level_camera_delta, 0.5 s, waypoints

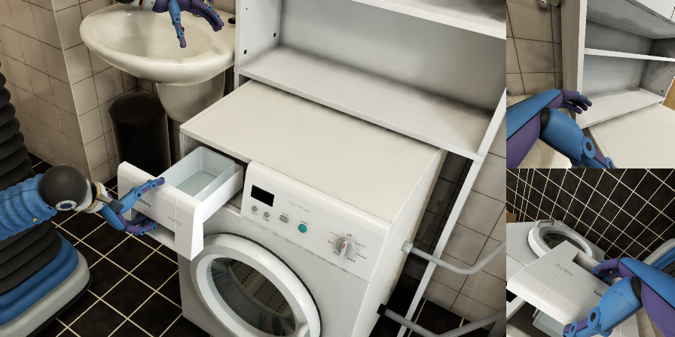R -187 737 786, 71 19 68, -14 98 -13, 93, tips 15 -9 143, 23 98 142, 6 99 142, -11 100 137. L -118 516 1220, 64 63 -44, -65 13 -75, 116, tips 15 27 139, 23 -111 142, 6 -111 142, -11 -111 137. Camera 844, 3 63 78, 100 -5 0

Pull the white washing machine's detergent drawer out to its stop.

R492499487500500500485t501536499i499476499m500485499r500492501 L500500500500500500500
